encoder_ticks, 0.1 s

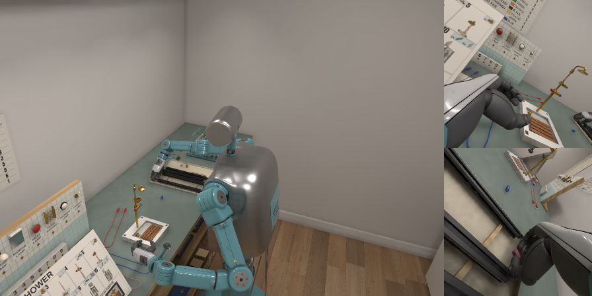R joints 76 24 -58 20 102 -72 -108, 649 -297 3, 22 -1 -97, 7 100 0, 8, tips 18 31 106, 18 63 108, 6 43 74. L joints -28 14 38 126 101 -53 11, 348 303 111, 36 -89 -26, -93 -38 0, 31, tips 15 -23 125, 21 -70 125, 4 -70 125. Torso joints 253. Base. Camera -260 1200 1125, 28 -85 -46, -94 -34 6
2916,2324,1394,2280,3210,1232,815,8,18,31,106,18,63,108,6,43,74,1724,2213,2476,3482,3194,1443,2174,31,15,-23,125,21,-70,125,4,-70,125,253,0,0,2048

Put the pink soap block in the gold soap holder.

2918,2318,1395,2266,3210,1232,807,8,18,30,106,18,63,108,6,44,75,1724,2213,2476,3482,3194,1443,2174,31,16,-23,125,21,-70,125,4,-69,125,253,0,0,2048
